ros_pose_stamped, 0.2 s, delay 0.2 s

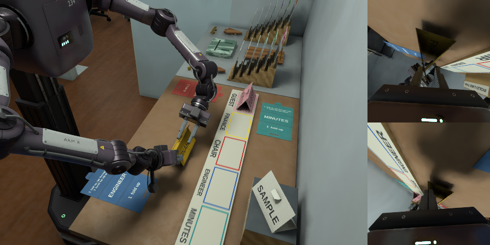R 541 -91 50, 35 73 -59, -86 0 -51, 1. L 536 -19 80, -13 -87 -48, 97 -1 -24, 30. Base. Camera 765 -692 783, -24 71 -66, 94 33 0
right_pose: {position: {x: 0.5407, y: -0.0907, z: 0.0499}, orientation: {x: -0.699, y: 0.555, z: 0.098, w: 0.441}}
right_gripper: {position: 0.0006}
left_pose: {position: {x: 0.5364, y: -0.0190, z: 0.0796}, orientation: {x: 0.567, y: 0.645, z: -0.429, w: 0.279}}
left_gripper: {position: 0.0303}
base: {forward: 0.0000, left: 0.0000, turn_left: 0.000}

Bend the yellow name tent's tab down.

right_pose: {position: {x: 0.5510, y: -0.1087, z: 0.0659}, orientation: {x: -0.700, y: 0.551, z: 0.102, w: 0.443}}
right_gripper: {position: 0.0000}
left_pose: {position: {x: 0.5493, y: -0.0373, z: 0.0946}, orientation: {x: 0.567, y: 0.646, z: -0.427, w: 0.281}}
left_gripper: {position: 0.0298}
